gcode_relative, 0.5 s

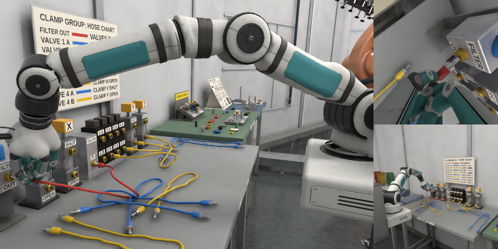R 733 405 134, 40 -10 -91, 10 -98 16, 16, tips 0 -8 148, -20 7 93, 16 22 147, -7 11 149, 12 4 124. Base. Camera 160 806 393, 40 -89 -22, -91 -41 1

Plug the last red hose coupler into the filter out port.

G91 G1 X-1.0 Y0.2 Z-3.1 A0.0 B0.0 C0.0 S0.7
